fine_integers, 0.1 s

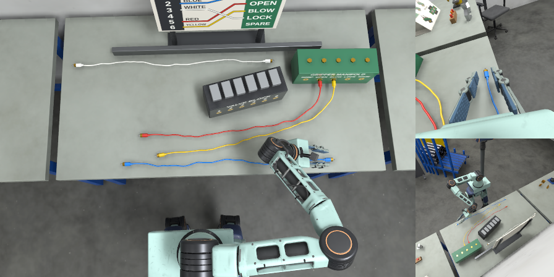R 336 -455 65, -1 -79 -62, -100 2 0, 37. Base. Camera 153 -28 1352, 20 -1 -98, -3 -100 0
33642,-45529,6518,16613,-16924,8097,3706,0,0,0

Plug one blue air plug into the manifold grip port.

33600,-46729,5118,16711,-16805,8053,2412,10,-5,2
